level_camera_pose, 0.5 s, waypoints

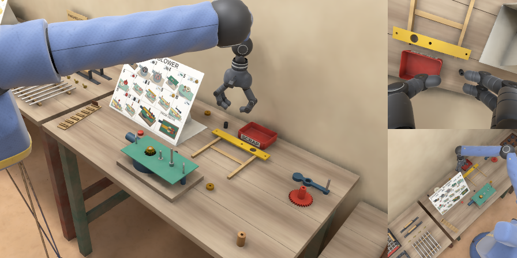R 190 775 1300, -1 100 -1, -88 -1 48, 44, tips 0 -34 159, 15 33 160, -15 33 160. Base. Camera 889, 2 56 83, 100 -4 0
R547694575499600499412499548044t500500500i500500500m500500500 B500500500

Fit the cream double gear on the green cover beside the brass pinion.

R518700612500600500426500567044t500500499i500501500
